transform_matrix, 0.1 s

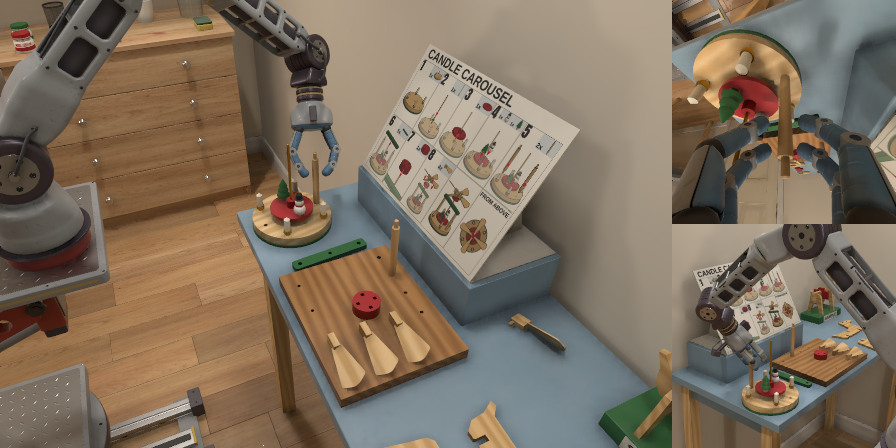R 854 -53 123, -16 -53 -83, 96 -27 -2, 31, tips 18 -24 147, 18 24 147, -18 23 147, -18 -23 146. Base. Camera 508 -951 727, 32 72 -62, 91 -41 0
matrix: 0.210 0.964 -0.162 0.854 0.803 -0.265 -0.533 -0.053 -0.557 -0.018 -0.830 0.123; gripper: 0.031; thumb: 0.018 -0.024 0.147; index: 0.018 0.024 0.147; middle: -0.018 0.023 0.147; ring: -0.018 -0.023 0.146
base: 0.000 0.000 0.000

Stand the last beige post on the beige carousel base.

matrix: 0.210 0.964 -0.162 0.856 0.803 -0.265 -0.534 -0.047 -0.557 -0.018 -0.830 0.133; gripper: 0.032; index: 0.018 0.024 0.146; middle: -0.018 0.023 0.146
